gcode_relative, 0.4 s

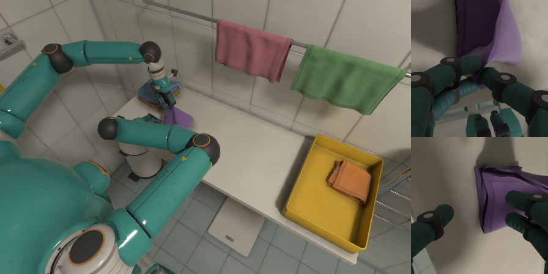R 442 66 955, 66 9 -75, 75 -7 65, 49, tips 0 -34 146, 12 32 147, -12 33 147. L 553 70 996, 2 -14 -99, -16 -98 13, 0, tips 0 9 144, 12 -6 145, -12 -8 145. Base. Camera 101 -459 1667, 48 37 -79, 58 -81 -2

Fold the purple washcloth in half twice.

T1 G91 G1 X0.0 Y0.0 Z0.0 A0.0 B0.0 C0.0 S49.7
T2 G91 G1 X14.7 Y0.1 Z-6.7 A1.0 B-3.3 C-12.6 S0.0
T2 M100 (index) 0.0 0.9 -0.3
T2 M100 (middle) 0.0 1.1 0.3
